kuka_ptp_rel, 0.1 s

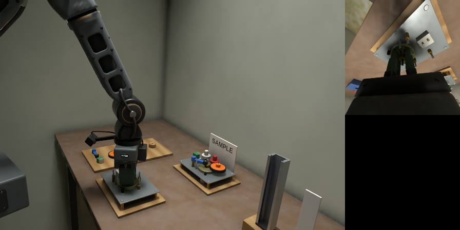R joints 26 33 121 0 25 22, 401 -165 57, 0 0 -100, 74 67 0, 15. Torso joints 528. Base. Camera 22 -636 422, 72 62 -30, 67 -74 6

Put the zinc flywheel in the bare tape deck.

PTP_REL {A1 0.00, A2 0.35, A3 -0.03, A4 0.00, A5 -0.32, A6 0.00}
GRIP(9.3)
